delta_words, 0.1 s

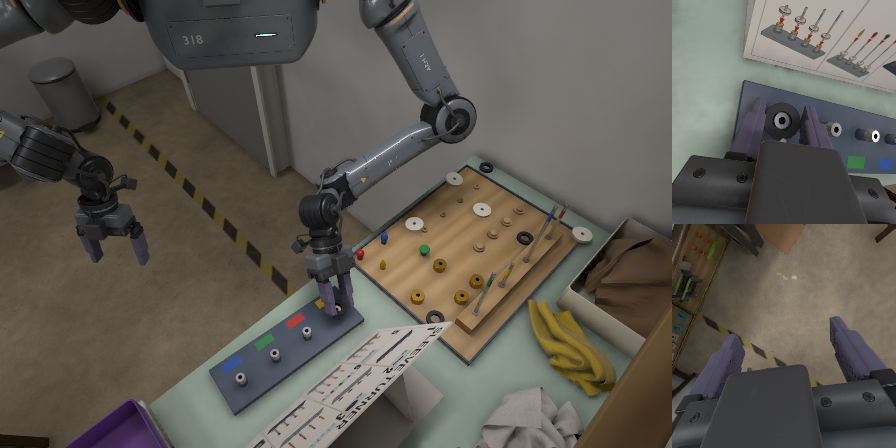R -480 739 529, -2 97 -25, -100 0 8, 94. L -11 818 449, 18 75 -64, -76 -31 -58, 39. Base. Camera 1632, -2 77 64, 100 2 0

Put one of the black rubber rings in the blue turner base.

R right 0 L left 3 near 2 tipaway 2 tipright 3 close 10 B500500500
